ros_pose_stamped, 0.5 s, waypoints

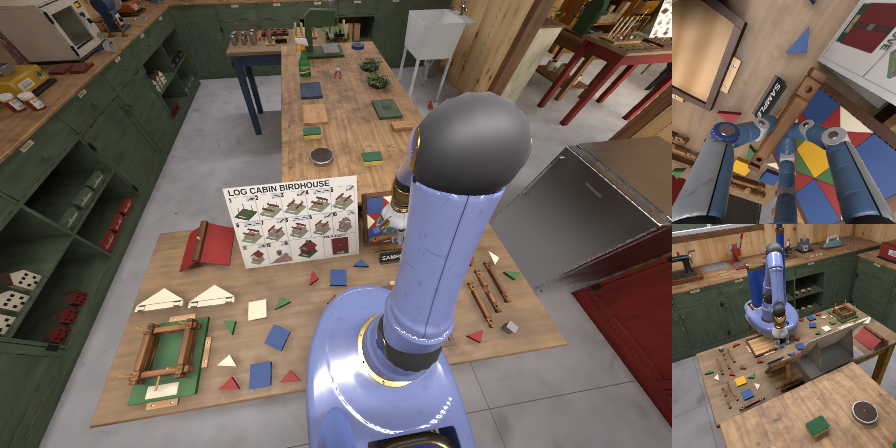R 375 -92 145, 0 -2 -100, 100 6 0, 9, tips 0 -18 147, 5 9 143, -6 9 143. Base. Head -8 55. Camera 11 141 768, 57 -8 -82, -14 -99 0
pose: {position: {x: 0.3751, y: -0.0925, z: 0.1453}, orientation: {x: 0.684, y: 0.729, z: -0.007, w: 0.004}}
gripper: {position: 0.0094}
thumb: {thumb_x: 0.0000, thumb_y: -0.0177, thumb_z: 0.1465}
index: {index_x: 0.0049, index_y: 0.0086, index_z: 0.1428}
middle: {middle_x: -0.0062, middle_y: 0.0085, middle_z: 0.1428}
base: {forward: 0.0000, left: 0.0000, turn_left: 0.000}
head: {pan: -0.140, tilt: 0.961}

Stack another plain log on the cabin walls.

pose: {position: {x: 0.3499, y: 0.0510, z: 0.1450}, orientation: {x: 0.430, y: 0.903, z: -0.006, w: -0.002}}
gripper: {position: 0.0000}
thumb: {thumb_x: 0.0000, thumb_y: 0.0014, thumb_z: 0.1365}
index: {index_x: -0.0072, index_y: -0.0043, index_z: 0.1328}
middle: {middle_x: 0.0059, middle_y: -0.0034, middle_z: 0.1328}
base: {forward: 0.0000, left: -0.0001, turn_left: 0.000}
head: {pan: -0.141, tilt: 0.960}
